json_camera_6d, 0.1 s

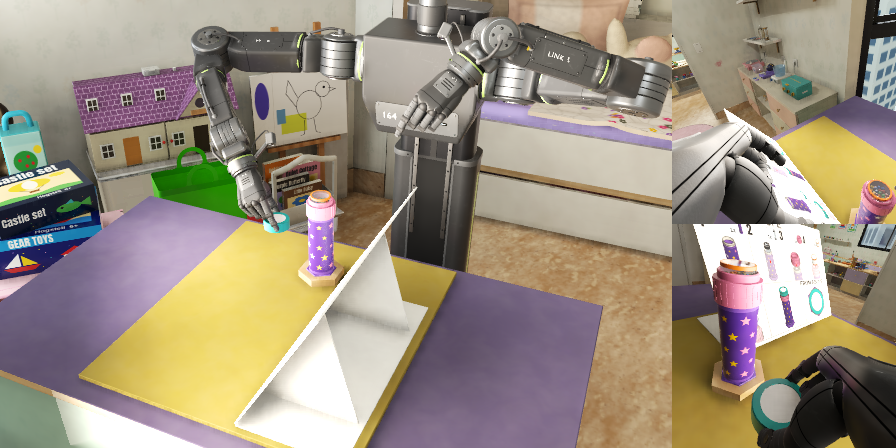R -129 -14 1503, 50 74 46, 2 52 -85, 30, tips 13 16 105, 13 79 106, 5 38 53, -8 35 47, -18 35 43. L 130 -174 1220, -41 59 70, 57 -43 70, 38, tips 12 -5 104, 13 -74 105, 5 -37 62, -9 -34 55, -19 -33 49. Base. Camera 868, 0 -86 -52
{"right": {"position": [-0.129, -0.014, 1.503], "rotation": [0.868, -0.434, -0.241, 0.022, 0.518, -0.855], "gripper": 0.030, "thumb": [0.013, 0.016, 0.105], "index": [0.013, 0.079, 0.106], "middle": [0.005, 0.038, 0.053], "ring": [-0.008, 0.035, 0.047], "little": [-0.018, 0.035, 0.043]}, "left": {"position": [0.130, -0.174, 1.220], "rotation": [-0.714, -0.682, 0.159, 0.569, -0.433, 0.699], "gripper": 0.038, "thumb": [0.012, -0.005, 0.104], "index": [0.013, -0.074, 0.105], "middle": [0.005, -0.037, 0.062], "ring": [-0.009, -0.034, 0.055], "little": [-0.019, -0.033, 0.049]}, "base": [0.000, 0.000, 0.000]}

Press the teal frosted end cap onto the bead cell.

{"right": {"position": [-0.120, -0.053, 1.448], "rotation": [0.868, -0.423, -0.261, -0.004, 0.519, -0.855], "gripper": 0.014, "thumb": [0.014, 0.029, 0.102], "index": [0.014, 0.065, 0.107], "middle": [0.005, 0.038, 0.053], "ring": [-0.009, 0.036, 0.046], "little": [-0.018, 0.035, 0.043]}, "left": {"position": [0.130, -0.174, 1.220], "rotation": [-0.714, -0.682, 0.159, 0.569, -0.433, 0.699], "gripper": 0.038, "thumb": [0.013, -0.004, 0.105], "index": [0.013, -0.074, 0.105], "middle": [0.005, -0.037, 0.062], "ring": [-0.009, -0.034, 0.056], "little": [-0.018, -0.033, 0.049]}, "base": [0.000, 0.000, 0.000]}
